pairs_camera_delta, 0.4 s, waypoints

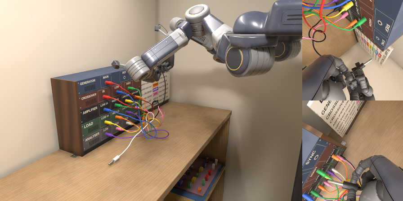R 9 -137 1138, -62 74 -26, 23 49 84, 2, tips 17 34 106, 21 57 107, 7 45 63, -10 43 56, -22 42 50. L 4 -161 1054, 32 -65 69, 0 -73 -68, 11, tips 17 -28 106, 18 -66 108, 6 -44 74, -10 -41 65, -21 -40 59. Base. Camera 1311, -1 -96 -28

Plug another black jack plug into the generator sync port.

R: position x=-30 y=+19 z=+24 rotation rx=-1.3 ry=+8.9 rz=-0.4 grip=-2 thumb thumb_x=+1 thumb_y=+6 thumb_z=-3 index index_x=+0 index_y=-8 index_z=-5 middle middle_x=+0 middle_y=+0 middle_z=+0 ring ring_x=+0 ring_y=+0 ring_z=+0 little little_x=+1 little_y=-1 little_z=+0 | L: position x=+0 y=+0 z=+0 rotation rx=-0.5 ry=+0.0 rz=+0.0 grip=+1 thumb thumb_x=+0 thumb_y=+0 thumb_z=+0 index index_x=+0 index_y=+0 index_z=+0 middle middle_x=+0 middle_y=+0 middle_z=+0 ring ring_x=+0 ring_y=+0 ring_z=-1 little little_x=+0 little_y=+0 little_z=+0 | base forward=+0 left=+0 turn_left=+0.0
